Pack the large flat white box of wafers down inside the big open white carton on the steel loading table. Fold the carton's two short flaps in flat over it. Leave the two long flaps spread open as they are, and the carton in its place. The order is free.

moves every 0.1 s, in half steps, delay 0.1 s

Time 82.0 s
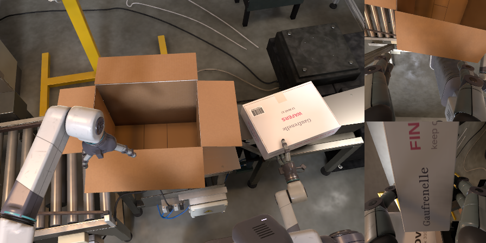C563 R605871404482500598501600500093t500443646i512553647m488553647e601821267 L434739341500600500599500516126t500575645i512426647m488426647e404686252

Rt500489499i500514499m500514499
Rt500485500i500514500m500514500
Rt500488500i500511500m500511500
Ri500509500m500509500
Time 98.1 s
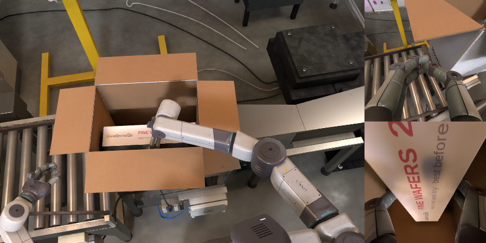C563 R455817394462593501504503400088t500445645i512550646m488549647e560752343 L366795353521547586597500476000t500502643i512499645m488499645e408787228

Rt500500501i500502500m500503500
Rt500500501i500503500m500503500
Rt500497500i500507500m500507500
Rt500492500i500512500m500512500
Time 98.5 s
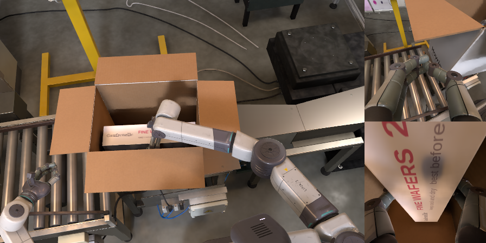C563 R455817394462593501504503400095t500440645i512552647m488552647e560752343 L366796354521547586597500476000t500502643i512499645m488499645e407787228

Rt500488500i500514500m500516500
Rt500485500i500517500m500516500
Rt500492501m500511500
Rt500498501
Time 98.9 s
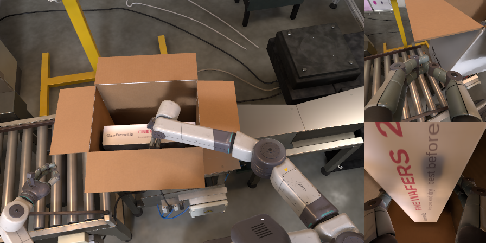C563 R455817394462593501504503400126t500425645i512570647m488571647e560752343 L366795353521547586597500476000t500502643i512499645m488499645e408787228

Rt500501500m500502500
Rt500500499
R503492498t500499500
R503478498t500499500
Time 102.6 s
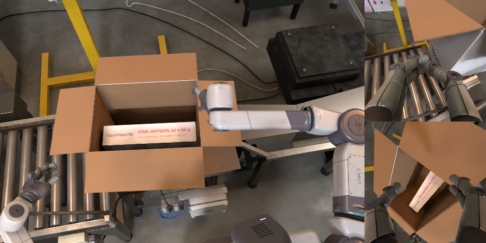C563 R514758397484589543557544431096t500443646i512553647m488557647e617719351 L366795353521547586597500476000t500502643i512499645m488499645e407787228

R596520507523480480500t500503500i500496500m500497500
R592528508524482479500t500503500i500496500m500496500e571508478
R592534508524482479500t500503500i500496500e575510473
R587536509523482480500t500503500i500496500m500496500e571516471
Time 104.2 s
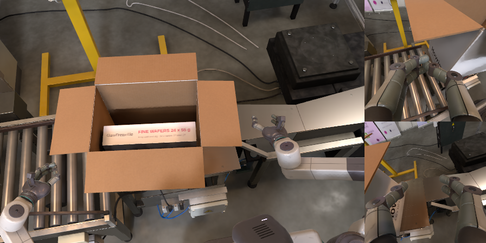C563 R573799402483549586598517510062t500458646i512534647m488539647e668742321 L366795353521547586597500476000t500502643i512499645m488499645e407787228

R505532481519470488500t500505500i500494500m500495500
R497528477517468489500t500505500i500494500m500495500
R485514474514466492500t500505500i500494500m500495500
R477504470512466493500t500505500i500494500m500495500
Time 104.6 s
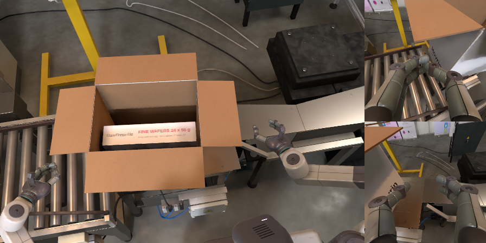C563 R571805398467540585594507533051t500463646i512528647m488534647e672744315 L366795353521547586597500476000t500502643i512499645m488499645e407787228

R468492464511464494500t500505500i500494500m500494500e509496486
R463482461509464496500t500505500i500494500m500494500e509490488
R457472463506464498500t500505500i500494500m500494500
R453468465503464500500t500505500i500494500m500494500
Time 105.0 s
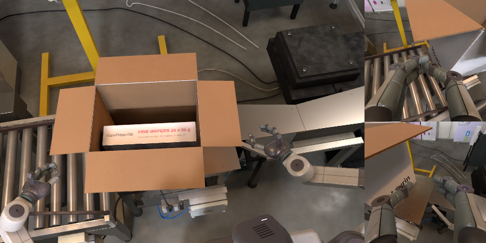C563 R562802389447537576582500557038t500469646i512521647m488527647e674743312 L366795353521547586597500476000t500502643i512499645m488499645e407787228

R453470478501466502500t500506500i500494500m500494500
R456480491500470500500t500506500i500494500m500494500 L503498500
R454500515500482500500t500506500i500494500m500494500 L505506516
R451518538t500506500i500494500m500494500 L508516537
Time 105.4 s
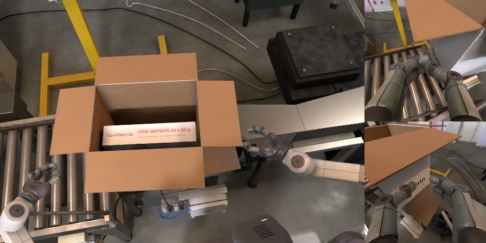C563 R551799388432536564569500573024t500476646i512514647m488520647e671742316 L367796355521547586597500476000t500502643i512499645m488499645e407787229

R448524547t500506500i500494500m500494500 L513524553
R451518545t500506500i500494500m500494500 L515526559
R461488535t500506500i500494500m500494500 L516510558
R474454522t500506500m500494500 L516486548
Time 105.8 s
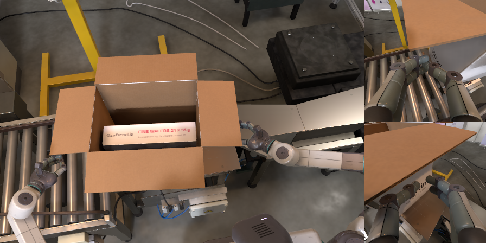C563 R541802398432536564568500573011t500483646i512507647m488514647e662744328 L369801368521547585597500476000t500502643i512499645m488499645e405787237

R486428508t500506500m500494500 L512450526
R493418500t500506499i500498499m500494499 L509424506
R488412497t500506500m500494500 L512410499i500515492m500515492e481472505
R475416497500500500500t500505500m500495500 L519410498
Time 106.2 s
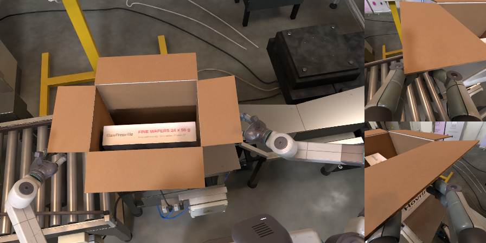C563 R537785399432536564568500573000t500490645i512504647m488507647e661733329 L371788371521547586597500476000t500502643i512499645m488499645e401782240

R455424497t500505500m500497500 L536414501
R435432497t500503498i500497499m500497498 L556418500t500484491i500513494m500513494
R424442495t500509495i500492497m500492496 L571430501t500482489i500514492m500514492
R417450493t500516491i500487494m500487493 L582442503t500483490i500513493m500513493
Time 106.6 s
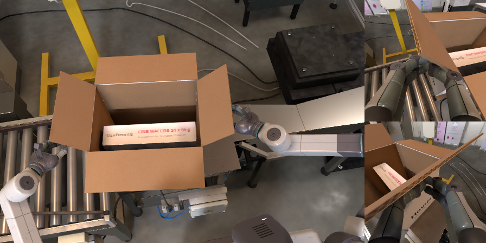C563 R524771399432536563568500573000t500494645i512503646m488503646e651721336 L382771371521547586597500477000t500503643i512499645m488499645e398776238

R414462493t500521488i500483491m500483491 L591456504t500485492i500512494m500512494
R410474493t500519489 L597472502t500484491i500513493m500513493
R405490494t500516490i500485492m500486493 L601488501i500512493m500512493
R410510493t500512493i500490494m500490495 L597508502t500486492i500511494m500511494
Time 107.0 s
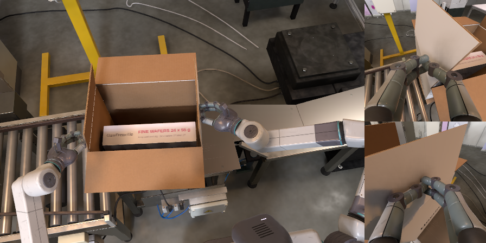C563 R504766398432536564568500573000t500497643i512501645m488501645e633714345 L402765372520547586597500477000t500503644i512499645m488499645e397774236

R414526493t500513493i500489494m500489495 L592524503
R425538494t500510495i500490496m500491496 L582538503t500485492i500512494m500512494
R444548495t500508496i500493497m500493497 L564546502t500483489i500515492m500515492
R464550495t500509495i500492496m500492496 L544550499t500489494i500509496m500509496
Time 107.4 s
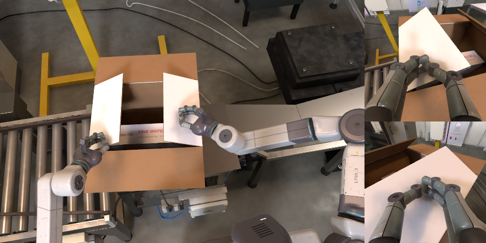C563 R487774398432536564568500573000t500497644i512501646m488502646e616719352 L419773373520547586597500477000t500503644i512499645m488499645e399776234

R484540495t500508496i500493497m500493497 L525542496
R498528497t500509495i500492496m500492496 L510528497t500488493i500510495m500510495
R503514498t500510495m500491496 L503512498t500489494i500509495m500510495
Rt500511494i500491495 Lt500488494i500510495
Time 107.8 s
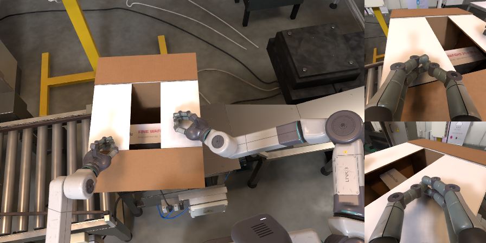C563 R484780397432535564568500573000t500496644i512501646m488501645e613724353 L422780373521547586597500477000t500503644i512499646m488499646e400778233

Rt500512494m500491495 L502502499t500487492i500511494m500511494
Ri500490495m500490495
Rt500513493i500490495 Lt500487493
Ri500489494m500489494 Lt500485491i500513493m500512493
Rt500514492 Lt500484491m500513493
R503500498t500513493m500490495 L500498497t500485492i500512494m500512494
R506484495t500495503i500508503m500507503 L501482494t500504503i500494503m500494503
R510462490t500461509i500543508m500534508 L500460487t500541509i500464508m500466508
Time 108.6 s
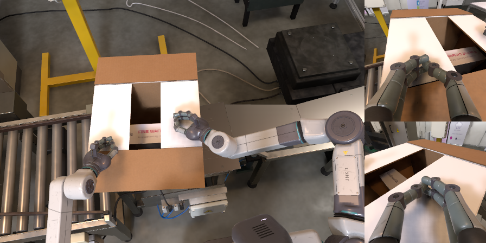C563 R484780397432536564568500573000t500497644i512501645m488501645e613723353 L422780373521547586597500476000t500502644i512499645m488499645e400778233

R519432483t500434503i500565503m500562504 L496432475t500566504i500435503m500431502
R531418471t500441500i500561498m500562499 L495418461t500562500i500437499
R544416462t500462494i500540493 L492416443t500539493
R553420454t500482495m500522494 L488420431t500518494i500480494m500481494
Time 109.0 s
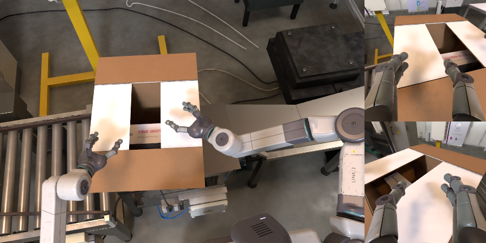C563 R489766393432536564568500573107t500437649i512562650m488559651e620711348 L420766367521547586597500476108t500564650i512439651m488438651e400776230

R555430450t500490497 L487430430
R554434452t500494498 L485434431
R543448460t500498499 L489446446i500498499
R528464474t500501500 L493464465500502500500m500499500
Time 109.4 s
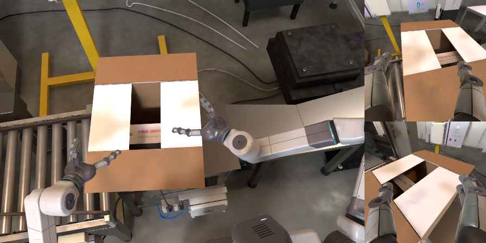C563 R500752383432536564568500573126t500424646i512573647m488573647e632701340 L417751352521547586597500477126t500575646i512427647m488427646e403779226

R516482488m500501500 L497480482
L500492493t500499500
R502498499
hold
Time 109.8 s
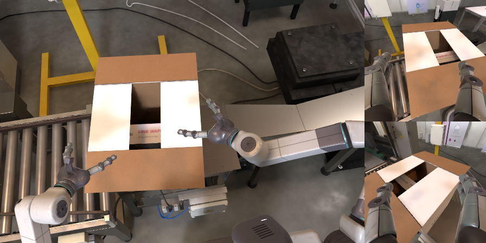C563 R503749380432536564568500573126t500425646i512574647m488574647e634699339 L416748349521547586597500476126t500575645i512426646m488426646e403780225

hold
hold
hold
L503498500
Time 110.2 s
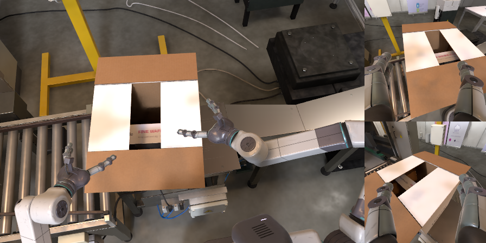C563 R503749380432536564568500573126t500425646i512574647m488574647e634699339 L416748348521547586597500476126t500575645i512426646m488426646e403780225

hold
hold
hold
hold
